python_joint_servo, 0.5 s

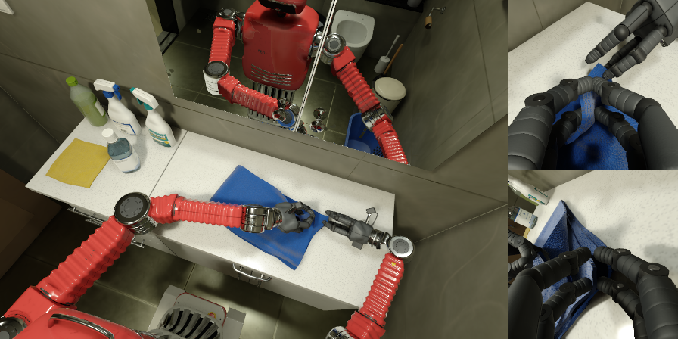R joints 63 51 -27 54 -62 91 -115, 641 -402 47, 28 87 -41, 47 -50 -73, 2, tips 18 -9 146, 18 9 146, -18 10 146, -18 -9 145. L joints 98 -10 -87 69 -120 42 -55, 604 -324 84, 46 -69 -56, -83 -56 1, 0, tips 19 3 147, 18 -6 148, -18 -8 148, -18 8 148. Torso joints 313. Camera 257 -206 922, 48 11 -87, 32 -95 5
right.servo_j([1.101, 0.890, -0.476, 0.939, -1.086, 1.580, -2.000])
right.gripper.move(0.002)
right.move_thumb(0.018, -0.009, 0.146)
right.move_index(0.018, 0.009, 0.146)
right.move_middle(-0.018, 0.010, 0.146)
right.move_ring(-0.018, -0.009, 0.145)
left.servo_j([1.702, -0.167, -1.524, 1.211, -2.098, 0.733, -0.955])
left.gripper.move(0.000)
left.move_thumb(0.019, 0.003, 0.147)
left.move_index(0.018, -0.006, 0.148)
left.move_middle(-0.018, -0.008, 0.148)
left.move_ring(-0.018, 0.008, 0.148)
torso.move(0.313)

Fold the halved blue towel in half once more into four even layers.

right.servo_j([1.111, 0.912, -0.453, 0.947, -1.116, 1.618, -2.271])
right.gripper.move(0.015)
right.move_thumb(0.018, -0.016, 0.146)
right.move_index(0.018, 0.017, 0.147)
right.move_middle(-0.018, 0.017, 0.146)
right.move_ring(-0.018, -0.017, 0.147)
left.move_thumb(0.019, -0.023, 0.130)
left.move_index(0.018, 0.034, 0.120)
left.move_middle(-0.018, 0.032, 0.120)
left.move_ring(-0.018, -0.033, 0.120)
